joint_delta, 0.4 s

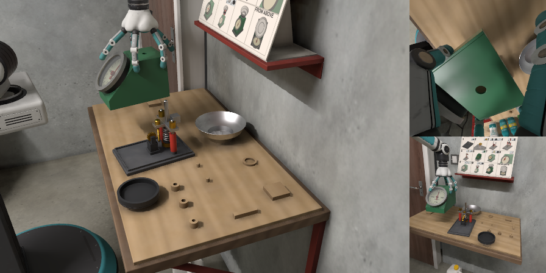R joints 25 3 108 -2 70 69, 457 -195 253, -4 -3 -100, -6 -100 3, 130, tips 0 -72 147, 112 -36 129, 40 62 148, -40 62 148, -111 -36 130. Torso joints 635. Base. Camera 55 -1219 604, 45 74 -50, 85 -52 -1

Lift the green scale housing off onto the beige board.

R466536554504421535485t500531498i500500500m491477501r509477501l500500500 B500500500
